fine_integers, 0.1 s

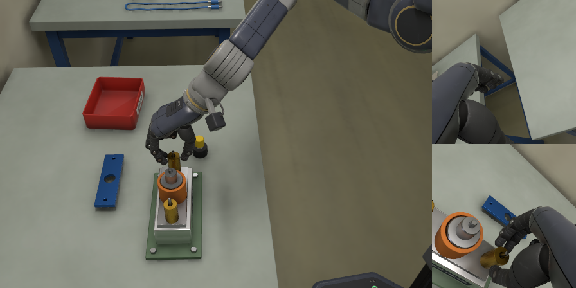R 523 -247 118, -1 0 -100, 99 -13 -1, 26, tips 15 27 124, 24 67 125, 6 67 126, -10 40 66, -21 39 59. L 413 302 277, 0 0 -100, -100 0 0, 96, tips 15 12 123, 21 -106 124, 4 -106 125, -13 -107 122, -28 -104 102. Base. Camera 540 358 760, -12 -69 -71, -98 18 -1
52294,-24683,11795,-23610,-20618,169,2560,1490,2664,12439,2360,6703,12550,604,6744,12556,-994,4042,6554,-2128,3870,5918,41266,30178,27664,-22217,22198,-15,9600,1504,1199,12308,2110,-10567,12423,401,-10620,12530,-1255,-10690,12154,-2815,-10437,10222,0,0,0

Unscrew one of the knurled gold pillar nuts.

52458,-24664,11841,-27568,-14950,95,2604,1483,2633,12468,2408,6768,12555,601,6767,12546,-999,3994,6586,-2124,3873,5878,41311,30213,27617,-22213,22201,-25,9600,1501,1199,12308,2112,-10567,12423,401,-10620,12530,-1257,-10690,12154,-2817,-10437,10223,18,1,1
